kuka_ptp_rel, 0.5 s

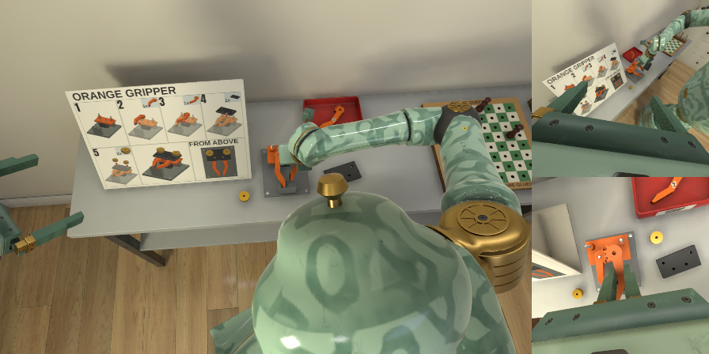R joints 59 44 -82 116 74 -102 -54, 428 -195 107, 29 -9 -95, -35 -94 -2, 14. L joints 52 72 -17 113 -87 91 -68, 423 267 466, 27 -77 -57, -96 -24 -13, 110. Torso joints 382. Base. Camera 97 67 993, 34 -17 -93, -47 -88 -1

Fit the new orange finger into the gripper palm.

R: PTP_REL {A1 -1.58, A2 -1.24, A3 -1.04, A4 -2.16, A5 -3.27, A6 1.88, A7 -2.76}
R: GRIP(6.5)
L: PTP_REL {A1 -0.03, A2 0.01, A3 0.00, A4 -0.06, A5 0.02, A6 0.01, A7 -0.07}
